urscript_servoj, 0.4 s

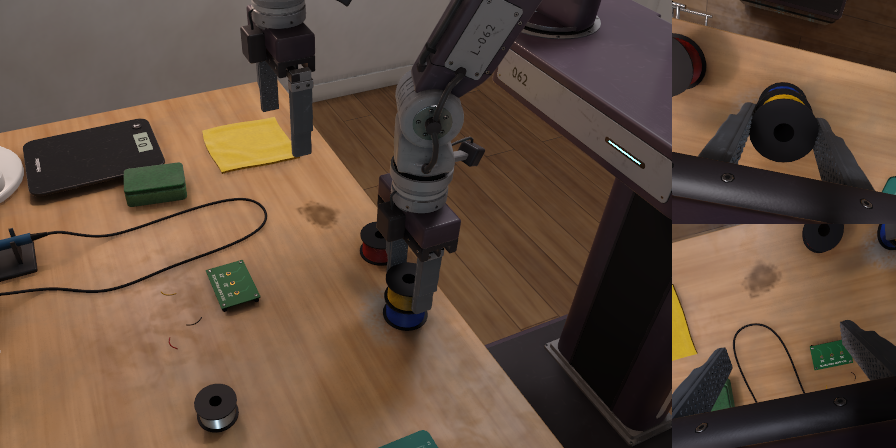R joints -2 38 87 0 55 2, 487 -172 199, 0 0 -100, 0 100 0, 110. L joints -23 49 106 0 24 23, 403 39 57, 0 0 -100, 0 100 0, 57. Torso joints 655. Camera 732 542 662, -31 -70 -65, -91 40 1
servoj([-0.0366, 0.6574, 1.5238, -0.0003, 0.9609, 0.0372]) # right
rq_move(0) # right
servoj([-0.4075, 0.8575, 1.8583, 0.0023, 0.4244, 0.4053]) # left
rq_move(122) # left
set_torso([0.655])

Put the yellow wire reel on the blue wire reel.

servoj([-0.4074, 0.8595, 1.8572, 0.0023, 0.4245, 0.4052]) # left
rq_move(38) # left
